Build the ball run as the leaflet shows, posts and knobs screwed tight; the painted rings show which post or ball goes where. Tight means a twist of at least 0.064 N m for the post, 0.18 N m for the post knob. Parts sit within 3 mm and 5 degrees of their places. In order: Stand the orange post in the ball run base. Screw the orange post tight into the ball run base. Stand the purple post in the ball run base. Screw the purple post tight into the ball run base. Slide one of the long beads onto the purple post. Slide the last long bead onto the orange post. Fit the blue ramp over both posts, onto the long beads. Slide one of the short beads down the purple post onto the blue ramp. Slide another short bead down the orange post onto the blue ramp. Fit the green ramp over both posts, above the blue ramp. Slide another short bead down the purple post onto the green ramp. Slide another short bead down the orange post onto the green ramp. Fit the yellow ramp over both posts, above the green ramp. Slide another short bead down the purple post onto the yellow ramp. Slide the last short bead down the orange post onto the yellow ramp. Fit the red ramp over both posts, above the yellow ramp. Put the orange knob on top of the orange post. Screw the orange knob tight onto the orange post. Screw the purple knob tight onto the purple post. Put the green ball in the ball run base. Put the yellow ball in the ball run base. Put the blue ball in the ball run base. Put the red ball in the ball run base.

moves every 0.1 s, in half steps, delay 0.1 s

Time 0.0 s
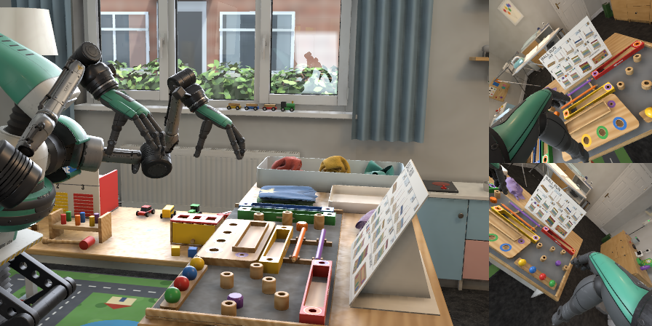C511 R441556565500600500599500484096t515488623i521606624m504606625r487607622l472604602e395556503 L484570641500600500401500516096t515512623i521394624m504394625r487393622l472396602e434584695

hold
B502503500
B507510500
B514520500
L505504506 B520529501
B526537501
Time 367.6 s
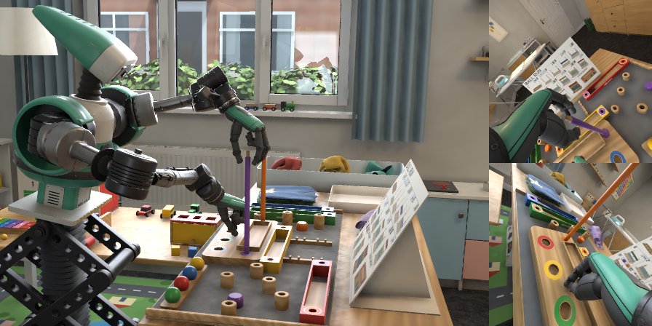C511 R495629653513599508580485559000t508547622i518547624m507544569r490541561l479540555e442567558 L504569616500600500406500533027t515474624i524432625m506432625r490460566l479461559e474537711

Rt507496502i499503501l500499503
Rm500500502r500500502
hold
hold
hold
Rm500500501
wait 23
Lt500498500i500501500m500502500
Rt507497502 Lt500494500i500504500m500505500
R503508500 Lm500505500
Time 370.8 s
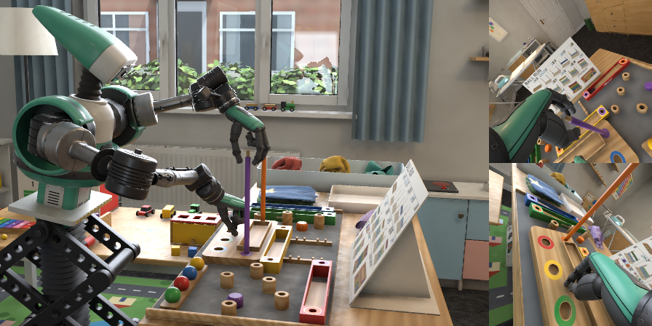C511 R495629653513599508580485559000t508547622i518547624m507544574r490540566l479539559e442567558 L504569616500600500406500533027t515474624i524432625m506432625r490460566l479461559e474537711

Lt500495500i500504500m500505500
Rt507496502 Lt500495500i500504500m500505500
Lt500496500i500504500m500506500
Lt500496500i500504500m500506500
Rt507497502 Lt500495500i500505500m500506500
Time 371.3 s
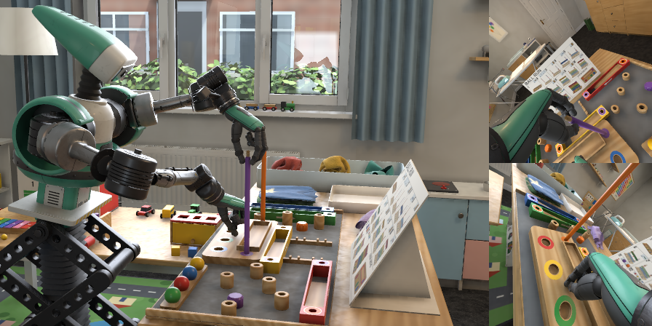C511 R495629653513599508580485559000t508548622i518547624m507544574r490540566l479539559e442567558 L504569616500600500406500533011t515466625i524439625m506441626r490460566l479461559e474537711

Ri499502501 Lt500500499i500505500m500501499
Lt500501499i500505500m500500499
Rt508500501i500499500m500500499 Lt500491498i499502499m500505498
Rt509513495i503486494m500500497r500500497l500500498 Lt501485496i499503498m500508497r500500497l500500498
Rt508501500i501498499l501500497 Lt501484495i499504498l501500497
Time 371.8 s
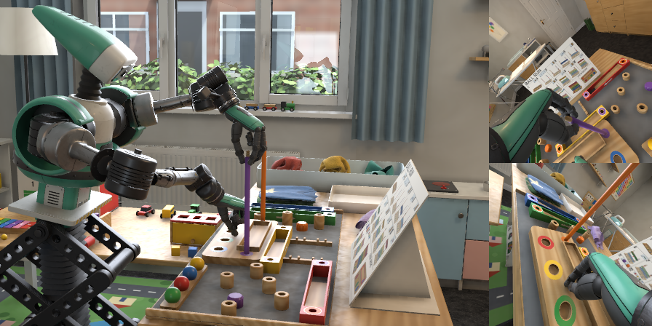C511 R495629653513599508580485559000t508548622i517547624m507544574r490540566l479539559e442567558 L504569616500600500406500533007t515466624i524443626m506444625r490460566l479461559e474537711

Rt507495503i499505502m500500497l500501498 Li499505498r500500497
Rt507495503m499500500r499500500l500501500 Li499506498m499508497r500500497l501499497
Rm500500502r500500502l500500502 Lr500500497
Lt502485495m499508496r500500497l500500498
Rm500500502r500500502l500499502 Lr500499497l500500498
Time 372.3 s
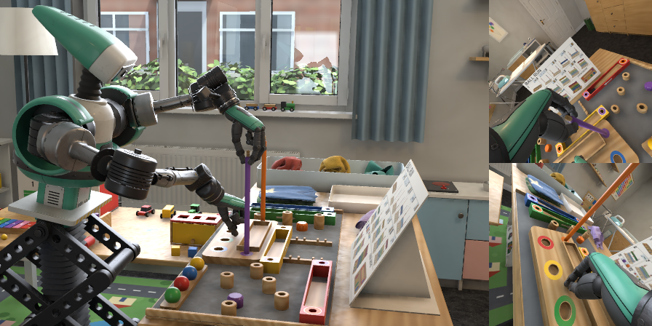C511 R495629653513599508580485559000t508548623i518547624m506544572r490540564l479540557e442567558 L504569616500600500406500533005t515464624i524443625m507445626r490460561l479460555e474537711

hold
Rl500500501
Rm500500501 Lr500499498l500499498
hold
hold
Lr499499499l500499499
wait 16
Li498507497m499507497r500499500
hold
Lt502486496i498506498
hold
